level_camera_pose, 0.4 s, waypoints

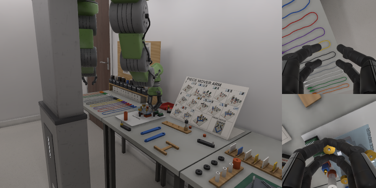R 96 412 1213, 0 100 0, -97 0 -26, 0, tips 19 -6 147, 18 3 145, -18 6 146, -18 -4 145. L -372 286 1389, 0 100 0, -98 0 -22, 30, tips 18 23 147, 18 -23 147, -18 -23 146, -18 23 147. Base. Camera 480, 0 25 97, 100 -2 0
R524603553500600500403500474000t500500500i500500500m500500500r500500500 L407571597500600500402500478030t500500500i500500500m500500500r500500500 B500500500

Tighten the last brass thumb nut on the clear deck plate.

R524603553500600500426500567000t500520489i500478488m500476487r500522488
